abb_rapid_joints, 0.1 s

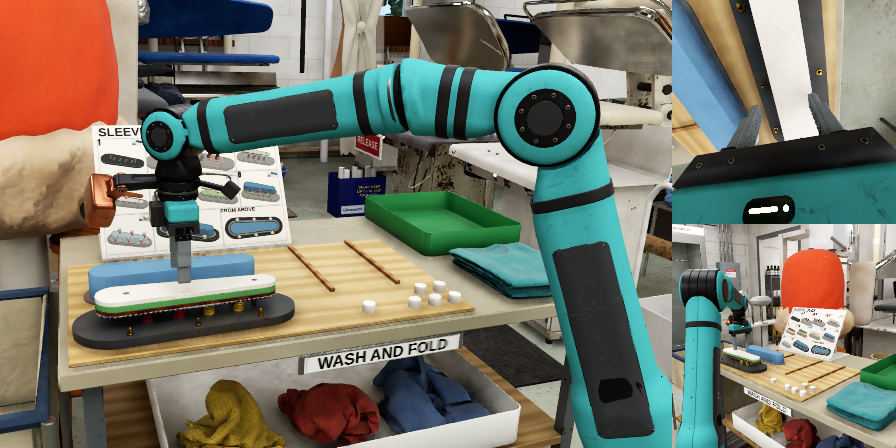R joints -17 14 88 0 77 -43, 768 217 103, 0 0 -100, -86 50 0, 65. Base. Camera -37 863 490, 58 -76 -29, -79 -61 4
MoveAbsJ [-17.1,14.5,88.0,-0.1,77.4,-42.6], vmax, fine, tool0;
g_MoveTo 64.7;
Set_base [0.0,0.0,0.0];

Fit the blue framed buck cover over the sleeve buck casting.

MoveAbsJ [-14.1,18.3,82.8,-0.2,78.9,-45.6], vmax, fine, tool0;
g_MoveTo 73.7;
